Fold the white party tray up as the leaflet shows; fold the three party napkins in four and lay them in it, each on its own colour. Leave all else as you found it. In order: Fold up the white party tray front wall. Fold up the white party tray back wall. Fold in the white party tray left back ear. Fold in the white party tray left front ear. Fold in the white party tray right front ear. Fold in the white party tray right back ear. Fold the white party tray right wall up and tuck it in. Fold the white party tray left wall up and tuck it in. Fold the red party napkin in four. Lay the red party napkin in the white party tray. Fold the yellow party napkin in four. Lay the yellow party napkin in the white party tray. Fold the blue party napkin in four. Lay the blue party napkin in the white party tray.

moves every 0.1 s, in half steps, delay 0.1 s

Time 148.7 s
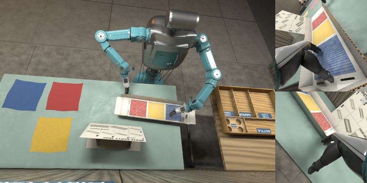C564 R511808407497599514520514403096t516488623i521606624m504606625e459729471 L626812350508600496597493522096t515512623i521394624m504393625e685744411

hold
L496504500
L494506502502500498500
L494510504502500496500
L494514504500500494500
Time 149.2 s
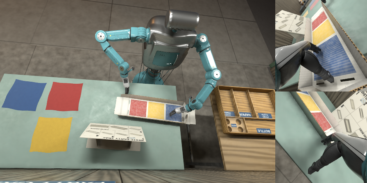C564 R511808407497599514520514403096t516488623i521606624m504606625e459729471 L626813350509600497597492522096t515512623i521394624m504393625e684744410

L498518502e490498496
L500526502
L502530502
R500502498 L502532504m499497501
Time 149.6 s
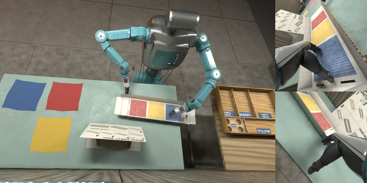C564 R511808407497599514520514403096t516488623i521606624m504606625e459729472 L625813350509599495597492522096t515512623i521394624m505396625e683744410

Lm499496501
Lm499495501
Lm499494501
Lm499493502
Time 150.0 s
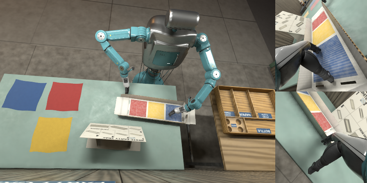C564 R511808407497599514520514403096t516488623i521606624m504606625e459729472 L625814350507600495597494522096t515513623i521394624m505397624e684744411

hold
R496500496 Lm499492502
R488500496 Lm499491501
R480500496 Lm499490501
R476500494 Lm498490500
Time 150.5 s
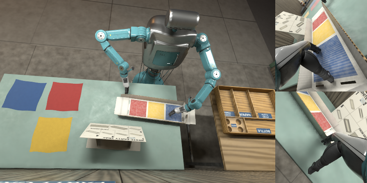C564 R510808407497599514520514403096t516488623i521606624m504606625e459728471 L625814350507600494597495522096t515513623i521394624m505397625e684745411

R478498486502498500500 Lm498489500
R480496472504494500500
R486494464504494500500 Lm498489499
R494496462504494502500 Lm498488499
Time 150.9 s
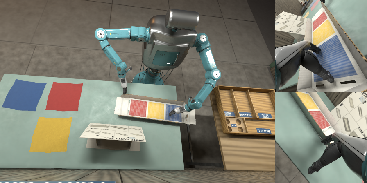C564 R505807405497599515521515403096t516488623i521606624m505606625e458724471 L625813350507600494597495522096t515513623i521394624m505396626e684745411

R500494462504492502500
R502494464506492502500
R504494466506492502500m500501500
R504494468506492502500 Lm501498501
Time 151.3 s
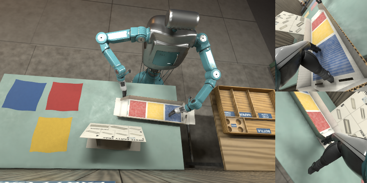C564 R505805398495598518526518405096t516488623i521606624m504605625e460735470 L625814350507600494597495522096t515513623i521394624m502387624e684745411

R506494466506490502500m499502500 Lm501500501
R510496466506490502500 Lm502501502
R514496468506490502500 Lm502503502
R516494470506488502500 Lm502504502
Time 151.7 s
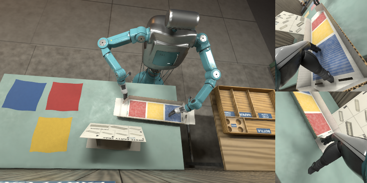C564 R506804392492597521532523408096t516488623i521606624m504606626e464745464 L625814350507600494597495523096t515512623i521394624m502387624e684745411

R520494474506488502500m501500500 Lm502505502
R522496476504488502500m501499500 Lm503506502
R522498480502486502500 Lm503507502
R524500484502486502500 Lm503508503
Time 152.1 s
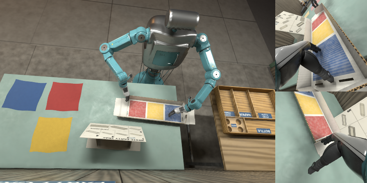C564 R510803387489596525540527412096t516488623i521605624m504607625e468751457 L624814349506600494597495523096t515512623i521394624m503388624e684745411

R526500490502488500500i500502499 Lm503509503
R528500494500488500500 Lm503509503
R528502498500490500500 Lm503510503
R528502500500490500500 Lm503511503
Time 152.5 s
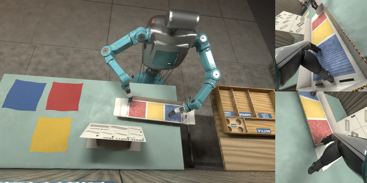C564 R515802385486596524547528416096t516488623i521606624m504606625e471754453 L624814349506600494597495523096t515512623i521394624m503389624e684745411

R524502502500492500500 Lm503512504
R518504504500494500500 Lm503513504
R510504504 Lm503513504
R504502502i501500500 L508528508508502488500m503514503
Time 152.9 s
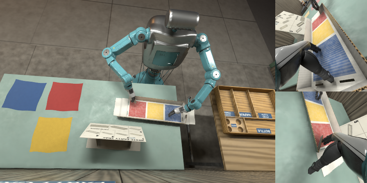C564 R520803385485596523552528419096t516488623i521607624m504606625e472755451 L624814349506600494597495523096t515512623i521394624m504390625e684745411

Ri501499500 Lm503514503
Ri501498501 Lm503515503
Ri500496501 Lm503515503
Ri500495501 Lm503516503
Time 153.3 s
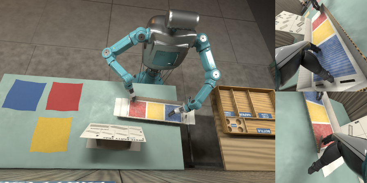C564 R520803386485596523552528419096t516488623i521606624m504606625e472755451 L624814349506600494597495523096t515512623i521394624m504391625e683745411

Ri500495501
Ri500496501 Lm503517503
Ri500495502 L510528510
R490500492i500494502 Lm503518503
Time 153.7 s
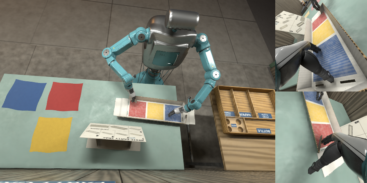C564 R520803386485596523552528419096t516488623i521601625m504606625e472755451 L624814349506600494597495523096t515512623i521394624m504391625e683745410

R478498484500502498500
R468486476498506498500
R466474472496510498500 Lm503519503
R474460470494512498500i500506499
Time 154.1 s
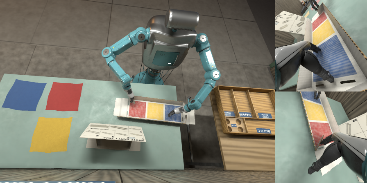C564 R516802383486596523551527418096t516488623i521596627m504606625e472754452 L623814349506600494597495523096t515512623i521394624m504392625e683745410

R480452470494514498500i500509498
R484462466496514498500i500509498 Lm503520503
R486480456496516498500
R486494446496518498500
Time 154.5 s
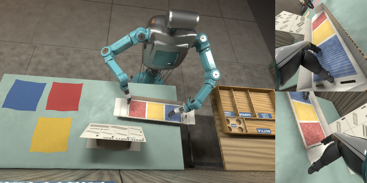C564 R511793377490597520543522413096t516488623i521604625m504606625e471751450 L623814349506600494597495523096t515512623i521394624m504393625e683745410

R486498436496518498500
R484498430496516500500 Lm502515503
R484500430496516500500
R484502430496516500500 Lm501514503
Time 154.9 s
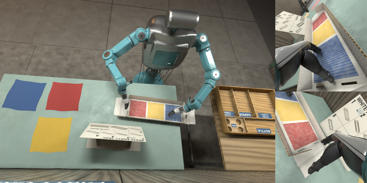C564 R508792364494598519532520407096t516488623i521604625m504606625e476753442 L623814349506600495597495523096t515513623i521394624m505396625e683745410

R482508432496516500500
R478520436498516500500 Lm501513503
R476532442498516500500
R480544460500512502500 Lm501512503
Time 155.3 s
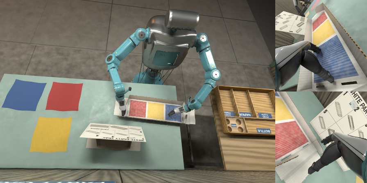C564 R504794351497598518521518404096t516488623i521604625m504606625e482754433 L623813349506600495597495522096t515513623i521394624m505396626e683745410

R488552480502506502500
R496552494504502502500 Lm501511502
R498544498504500502500 Lm500511502
R500528498
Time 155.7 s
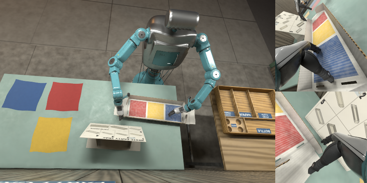C564 R501803345497598520516520403096t516488623i521604625m504606625e487756430 L623813349506600495597495522096t515512623i521394624m505396626e683745410

R500512498 Lm500510502
R500504498
Lm501509502
hold
Lm501509502
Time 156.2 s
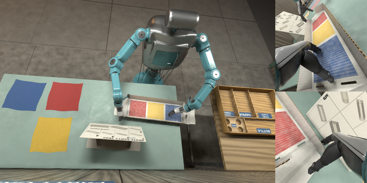C564 R501807346497598520516521403096t516488623i521604625m504606625e488757429 L624814349506600495597495522096t515512623i521394624m504395625e683745410

hold
R500502496 Lm501508502
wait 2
R502502498 Lm500508502
hold
Lm500507503
R500502500
R498500504502498500500 Lm501507503
R494498510506498500500
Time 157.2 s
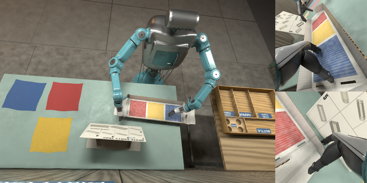C564 R501807346497598520516521403096t516488623i521604625m504606625e488757429 L624814350507600495597495522096t515512623i521394624m504394625e683745411

R492496518508496502500
R492492524508494502500
R496492526506490502500
R498494526504488500500 Lm501507503
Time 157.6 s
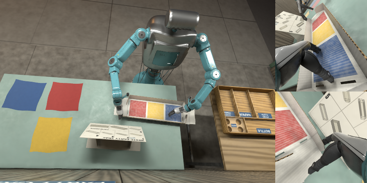C564 R499805350495597524519525405096t516488623i521604625m504606625e486756431 L624814349506600495597495522096t515512623i521394624m504394625e683745411

R500496526504486500500i500502499
R504498526504484500500 Lm500507503
R506498524502482500500i501502499
R510498522502482500500i501504499
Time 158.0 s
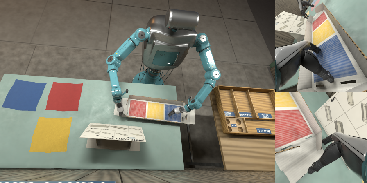C564 R499804355492596526528527408096t516488623i521604625m504606625e482755434 L624814349506600495597495522096t515512623i521394624m504394626e683745411

R512496518502482500500 Lm500506502
R516498514502480500500i501505498
R518500508500480500500
R520500504500480500500
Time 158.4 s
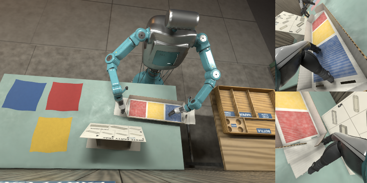C564 R501803360488596525540528413096t516488623i521606624m504606625e480755437 L624814350506600495597495522096t515512623i521394624m504394625e683745411

R522500500500480500500
R524500498500480500500
R524502496502480500500
R524504492502480500500
